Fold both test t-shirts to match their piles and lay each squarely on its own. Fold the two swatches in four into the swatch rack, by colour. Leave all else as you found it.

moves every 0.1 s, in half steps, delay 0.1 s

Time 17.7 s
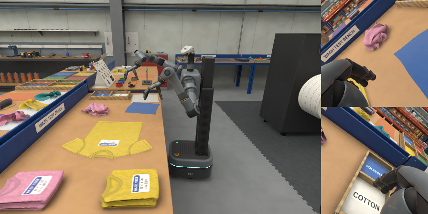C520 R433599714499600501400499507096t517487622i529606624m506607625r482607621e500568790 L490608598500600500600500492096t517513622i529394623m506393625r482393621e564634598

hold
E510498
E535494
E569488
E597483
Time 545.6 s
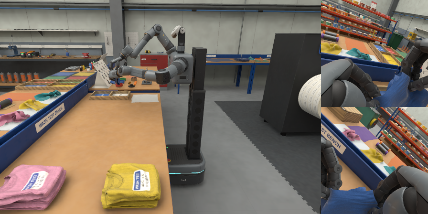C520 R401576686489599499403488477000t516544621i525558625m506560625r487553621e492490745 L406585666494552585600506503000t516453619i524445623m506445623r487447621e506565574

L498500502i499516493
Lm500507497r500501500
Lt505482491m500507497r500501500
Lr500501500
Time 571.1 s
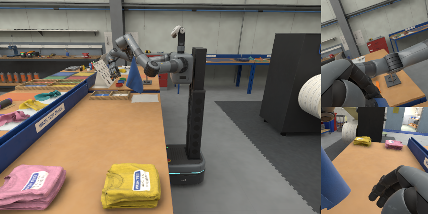C520 R408586688550585483482491402036t517521624i526573625m506573625r485574621e463565760 L442546679531587538516534408000t514450620i524447624m506445625r487451621e488554586

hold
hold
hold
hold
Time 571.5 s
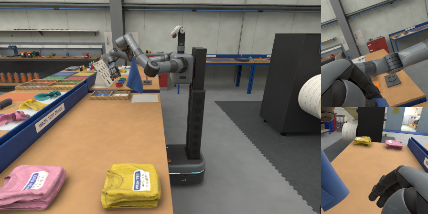C520 R408586688550585483482491402036t517521624i526573625m506573625r485574621e463565760 L442546679531587538516534408000t514450620i524447624m506445625r487451621e488554586

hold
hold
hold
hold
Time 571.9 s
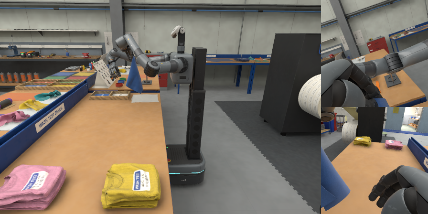C520 R408586688550585483482491402036t517521624i526573625m506573625r485574621e463565760 L442546679531587538516534408000t514450620i524447624m506445625r487451621e488554586

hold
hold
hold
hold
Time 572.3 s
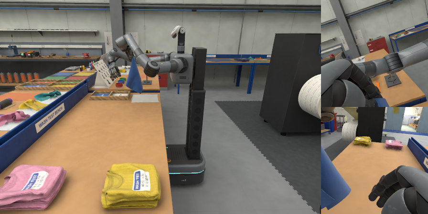C520 R408586688550585483482491402036t517521624i526573625m506573625r485574621e463565760 L442546679531587538516534408000t514450620i524447624m506445625r487451621e488554586

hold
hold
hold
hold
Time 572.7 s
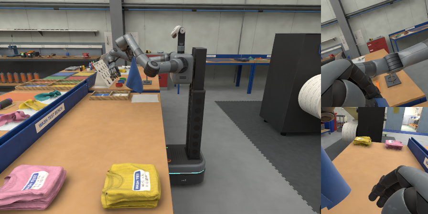C520 R408586688550585483482491402036t517521624i526573625m506573625r485574621e463565760 L442546679531587538516534408000t514450620i524447624m506445625r487451621e488554586

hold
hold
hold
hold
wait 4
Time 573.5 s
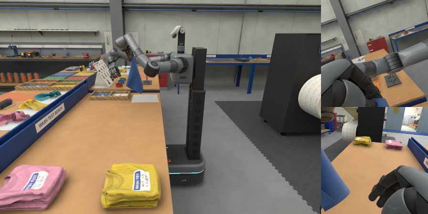C520 R408586688550585483482491402036t517521624i526573625m506573625r485574621e463565760 L442546679531587538516534408000t514450620i524447624m506445625r487451621e488554586

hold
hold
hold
R507502495500496498500
R513506489498492496500i500499500r500499500
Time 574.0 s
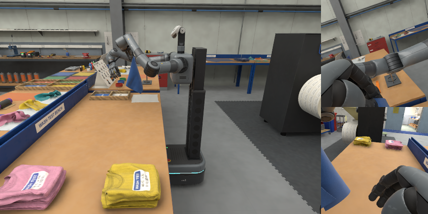C520 R409586688550585483483491402036t517521624i526573625m506573625r485574621e463565760 L442546679531587538516534408000t514450620i524447624m506445625r487451621e488554586

R518508484499488492500
R522512480499484490500t500501500
R526512480501484488500m500499500
R528512483501484488500
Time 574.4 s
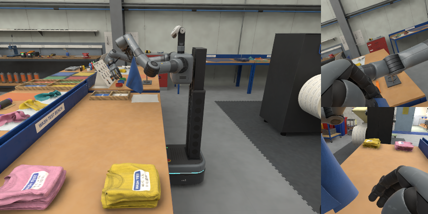C520 R413588684557581488492491401035t517521624i526573625m506573625r485573621e462566755 L442546679531587538516534408000t514450620i524447624m506445625r487451621e488554586

R526508484499482488500
R525508488499482488500r500499500
R527506491501482488500i500499500
R527506493501484490500
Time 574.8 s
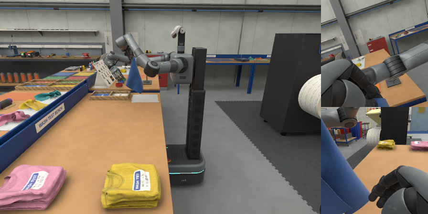C520 R420590681566575498506492401034t517521624i526572625m506572625r485572621e462565747 L442546679531587538516534408000t514450620i524447624m506445625r487451621e488554586

R527504495499486492500
R528502499499488492500
R528500501
R530500505e504520539
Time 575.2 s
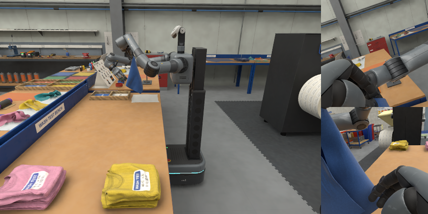C520 R425590681570571503513491401034t517521624i526572625m506572625r485572621e462567745 L442546679531587538516534408000t514450619i524447624m506445625r487451621e488554586

R531502511
R531500515
R525500514500500498500
R517498510
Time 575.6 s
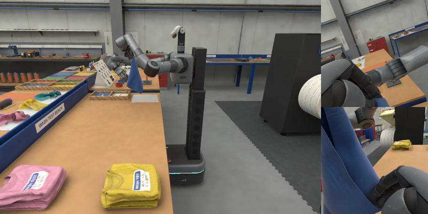C520 R431590683570572503513491401034t517521624i526572625m506572625r485572621e463572754 L442546679531587538516534408000t514450619i524447624m506445625r487451621e488554586

R510500503
R502500500
hold
hold
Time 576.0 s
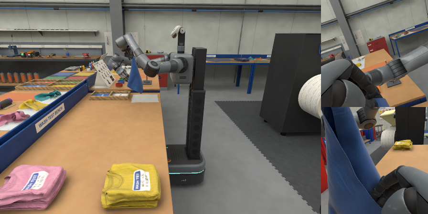C520 R433590684570571503513491401034t517521624i526572625m506572625r485572621e464573757 L442546679531587538516534408000t514450619i524447624m506445625r487451621e488554586

hold
hold
hold
hold
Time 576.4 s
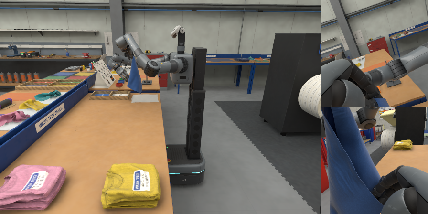C520 R433590684570571503513491401034t517521624i526572625m506572625r485572621e464573757 L442546679531587538516534408000t514450619i524447624m506445625r487451621e488554586

hold
hold
hold
hold
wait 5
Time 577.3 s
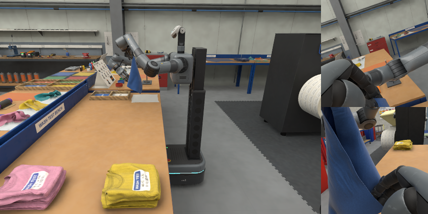C520 R433590684570571503513491401034t517521624i526572625m506572625r485572621e464573757 L442546679531587538516534408000t514450619i524447624m506445625r487451621e488554586

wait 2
Rt500505500i500496500m500495500r500496500
Rt500508498i500496499m500498499r501494500
Rt500501500i500499500m500498500r500498500
Rt500503500i500498500m500499500r500497500
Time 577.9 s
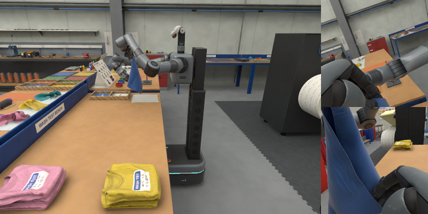C520 R433590684570571503513491401025t517527623i525568624m506569624r486568621e464573757 L442546679531587538516534408000t514450619i524447624m506445625r487451621e488554586

Rt501512498i499493499m500496499r500496500
Rt500501500i500499500m500499500r500499500
Rt501507498i500496499m500497499r500496500
Rt499496502i500501501m500500501r500499500
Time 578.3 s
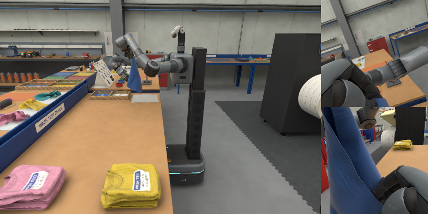C520 R433590684570571503513491401018t517532622i525565624m506567624r486565621e464573757 L442546679531587538516534408000t514450619i524447624m506445625r487451621e488554586

Rt500499500r500497500
Rt501510497i500494498m500497499r500498500
Rt500499500i500498500m500497500r500501500
Rt500506499i500496499m500498499r500498500
